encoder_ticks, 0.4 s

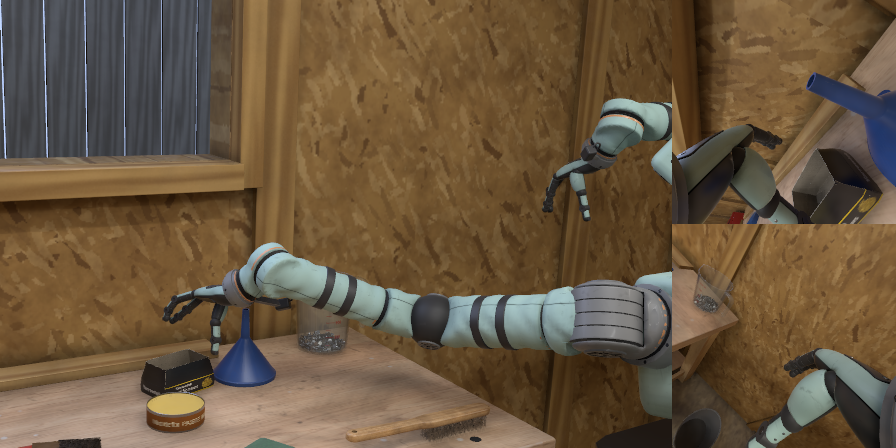R joints 151 50 -85 106 -109 106 -125, 405 10 306, 0 0 -100, 100 0 0, 81, tips 13 -10 103, 18 89 104, 3 89 105. L joints 81 30 80 66 130 71 102, 603 686 94, 13 45 -89, -90 -32 -29, 81, tips 13 21 97, 18 -93 102, 3 -97 101. Torso joints 175. Camera -699 1206 568, 83 -52 -19, -52 -85 4
3769,2612,1086,3259,809,3250,629,81,13,-10,103,18,89,104,3,89,105,2970,2386,2956,2803,3530,2856,3204,81,13,21,97,18,-93,102,3,-97,101,175

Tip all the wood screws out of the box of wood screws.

3769,2610,1086,3258,809,3250,629,81,13,-10,103,18,89,104,3,89,105,3009,2361,2922,2883,3465,2949,3173,81,14,18,99,18,-99,99,3,-98,101,175
